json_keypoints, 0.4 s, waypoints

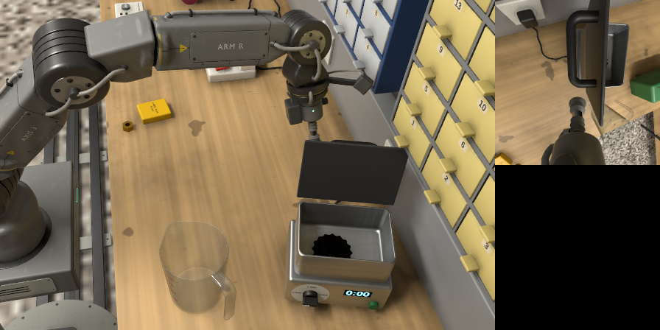R 645 -72 256, 15 -27 -95, -7 -96 26, 40. Camera 365 -682 929, 17 64 -75, 98 -21 4
{"arm": {"points": [626.7, -39.9, 370.4, 647.2, -42.9, 248.4, 643.2, -100.7, 263.9]}}

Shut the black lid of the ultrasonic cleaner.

{"arm": {"points": [613.3, -83.8, 376.0, 633.9, -86.6, 254.1, 629.9, -144.5, 269.5]}}
